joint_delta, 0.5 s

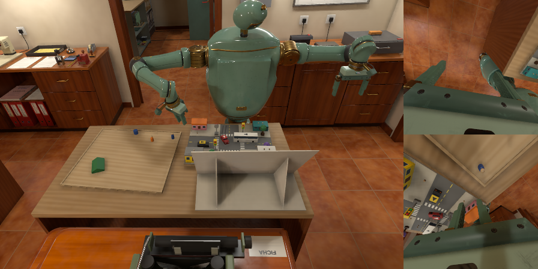R joints 97 77 -93 120 -109 106 -129, 356 -321 120, -21 20 -96, -67 -74 -1, 28. L joints -9 87 42 117 160 -149 88, 339 458 243, 0 0 -100, 0 -100 0, 110. Torso joints 310. Base. Camera 1379 -170 812, -79 -4 -61, -2 100 -4

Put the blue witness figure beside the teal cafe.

R453542471421484467377500 L500500500501500499501500 B500500500
